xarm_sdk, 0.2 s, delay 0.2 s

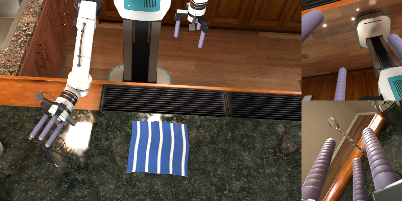R 1032 -306 237, 90 -41 -18, -42 -90 -7, 54. L 518 226 285, 0 0 -100, 0 -100 0, 116. Camera 1596 33 1218, -61 2 -79, -3 100 5
right.set_servo_cartesian([1032.0, -305.9, 236.8, -157.9, -79.1, -46.7])
right.set_gripper_position(392)
left.set_servo_cartesian([518.0, 226.4, 284.7, 180.0, 0.1, 0.1])
left.set_gripper_position(850)

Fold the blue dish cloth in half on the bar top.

right.set_servo_cartesian([990.1, -287.2, 245.5, -158.4, -79.0, -46.3])
right.set_gripper_position(444)
left.set_servo_cartesian([517.2, 227.2, 285.3, 180.0, 0.0, 0.1])
